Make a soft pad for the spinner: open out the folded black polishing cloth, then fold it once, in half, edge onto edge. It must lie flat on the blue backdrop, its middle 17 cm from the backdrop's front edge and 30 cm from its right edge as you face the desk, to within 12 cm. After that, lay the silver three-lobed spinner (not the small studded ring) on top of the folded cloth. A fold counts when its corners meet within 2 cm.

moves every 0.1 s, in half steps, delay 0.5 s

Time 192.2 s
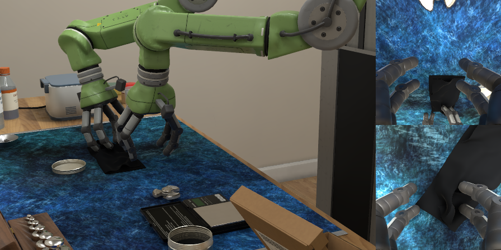C516 R451606582528595486454500411057t518463647i518537647m482539647r482463647e506518585 L477593530487597521409497458055t518536647i518464647m482464647r482536647e559527496

hold
R502498500
hold
Rt500503500i500497500m500497500r500503500
R499498496t500508500i500491500m500491500r500508500
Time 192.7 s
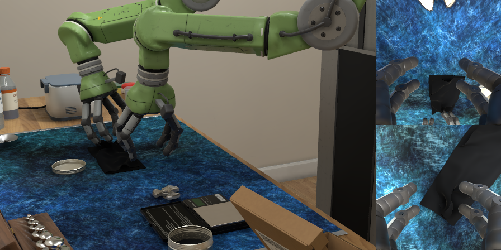C516 R451599582528595486454500411058t518463647i518537647m482538647r482463647e507517585 L477593530487597521409497458055t518536647i518464647m482464647r482536647e559527496

R496498491500498500500t500512500i500488500m500488500r500512500
R496498489t500508500i500492500m500492500r500508500
R496498491t500505499i500494498m500493498r500507499
R497498492500498502500t500502500i500498500m500497500r500502500
R497498492i500498500m500497500r500502500
R499498494500498500500t500504499i500494499m500494499r500506499
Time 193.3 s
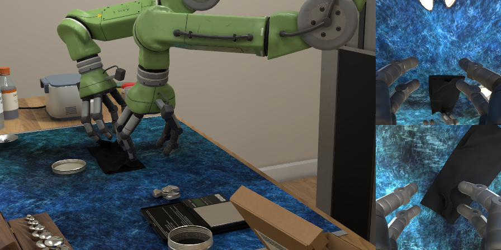C516 R451599582528595486454500411048t518468647i518532647m482533647r482467647e506517585 L477593530487597521409497458055t518536647i518464647m482464647r482536647e559527496

R499498494t500501500i500499500m500499500r500501500
R501498496500498500500t500504499i500495499m500494499r500505499
R502500498t500499501i500501501m500501501r500499501
R502504498
R502508500
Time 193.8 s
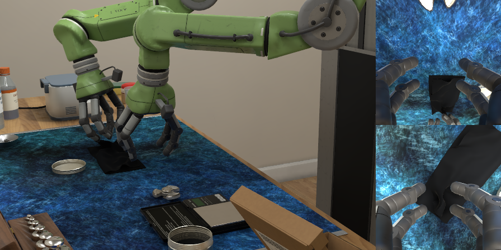C516 R449599580528595486456500410033t518476647i518525646m482524647r482475646e505517584 L477593530487597521409497458055t518536647i518464647m482464647r482536647e559527496

R504514499m500502500
R502516500
hold
R502502500
hold
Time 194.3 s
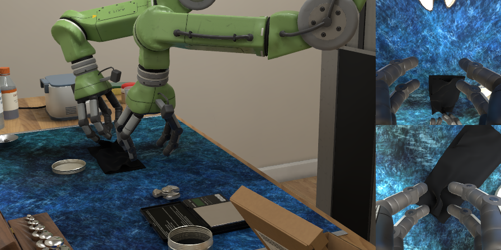C516 R449600579528595487457500410029t518477647i518522647m482522647r482478647e504517584 L477593530487597521409497458055t518536647i518464647m482464647r482536647e559527496

Rt500503500i500497500m500497500r500503500
Rt500506500i500495500m500495500r500506500
Ri500495500m500495500
Rt500506500i500495500m500495500r500506500
Rt500506500i500495500m500495500r500506500
Rt500506500i500495500m500495500r500506500
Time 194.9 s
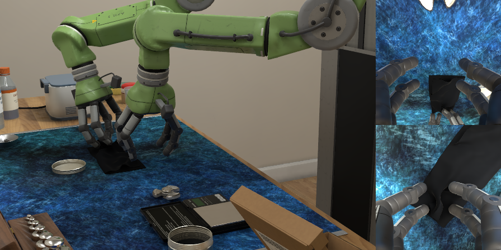C516 R449603579528595487457500410029t518477647i518522647m482523647r482478647e504517584 L477593530487597521409497458055t518536647i518464647m482464647r482536647e559527496

Rt500506500i500495500m500495500r500506500
Rt500506500i500495500m500495500r500506500
Rt500506500i500495500m500495500r500506500
Rt500506500i500495500m500495500r500506500
Rt500506500i500494500m500494500r500506500
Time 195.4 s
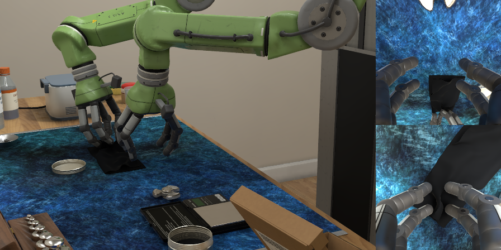C516 R449603579528595487457500410013t518486647i518515647m482516647r482486647e504517584 L477593530487597521409497458055t518536647i518464647m482464647r482536647e559527496

R502502500t500506500i500494500m500494500r500507500
R502506500i500493499m500493499r500507499
R502508500i500491498m500491498
R502508500t500506497i500492496m500492496r500509496
R502506500t500509496i500488495m500487495r500513494
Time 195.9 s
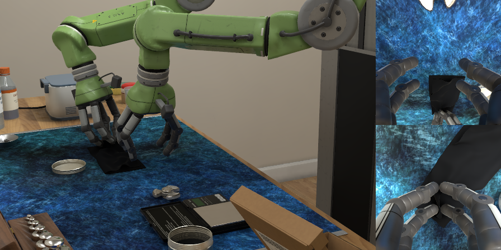C516 R449603579528595487457500410000t518495647i518509647m482510647r482493648e504517584 L477593530487597521409497458055t518536647i518464647m482464647r482536647e559527496

R502506500
Ri500488495m500487495r500513494
Rt500508496
hold
hold
